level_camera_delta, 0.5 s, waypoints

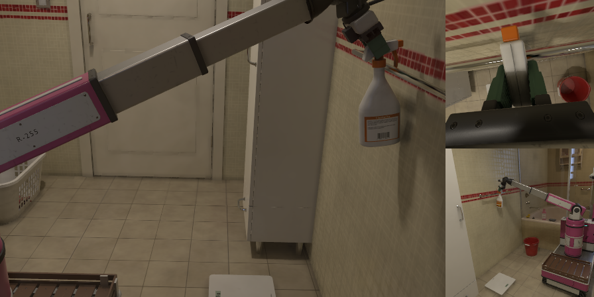R 394 133 1094, 63 77 0, 0 0 -100, 24. Camera 1302, 1 35 94, 100 -3 0

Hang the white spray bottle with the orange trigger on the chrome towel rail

R503522500500500499476
